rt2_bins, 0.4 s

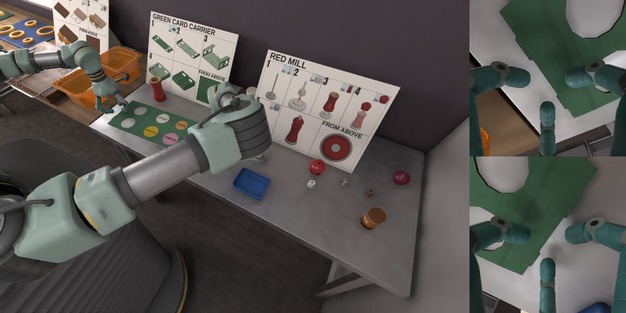R 552 -234 14, 0 13 -99, 2 -99 -13, 40, tips 0 -28 133, 24 14 132, -24 14 132. L 543 237 14, 0 -13 -99, 2 -99 13, 40, tips 0 28 133, 24 -14 132, -24 -14 132. Base. Camera 91 -525 682, 53 26 -81, 43 -90 0

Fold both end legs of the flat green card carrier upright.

0 128 127 125 128 128 126 183 128 128 128 128 128 128 128 128 128 129 128 125 128 128 128 183 128 128 128 128 128 128 128 128 128 128 128 128
